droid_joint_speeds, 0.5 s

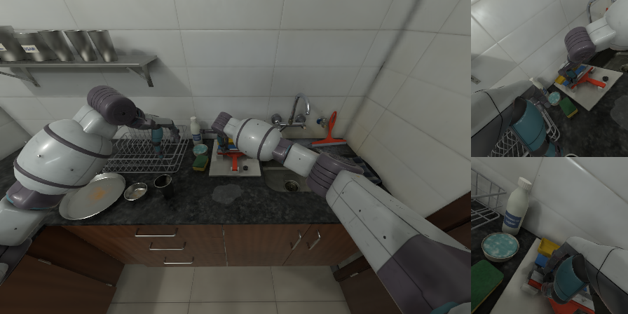R joints 85 13 -73 71 32 -73 61, 889 64 74, 0 -1 -100, 100 -6 0, 18, tips 23 39 153, 34 77 154, 9 77 154. L joints 58 49 -24 116 52 -88 23, 689 275 244, 0 0 -100, -97 26 0, 87, tips 22 -5 153, 30 -111 155, 6 -112 154. Torso joints 508. Base. Head 0 42. Camera 180 0 645, 74 0 -67, 0 -100 0

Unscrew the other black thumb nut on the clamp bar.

[0.09, 0.13, -0.06, -0.17, 1.05, 0.61, -1.78, 0.98, -0.001, 0.006, -0.002, -0.001, -0.004, -0.002, -0.002, -0.003, -0.001, 0.00, 0.00, 0.00, 0.00, 0.00, 0.00, 0.00, 0.27, 0.000, 0.000, 0.000, 0.000, 0.000, 0.000, 0.000, 0.000, 0.000, 0.000, 0.000, 0.000, 0.000, 0.00, 0.00]
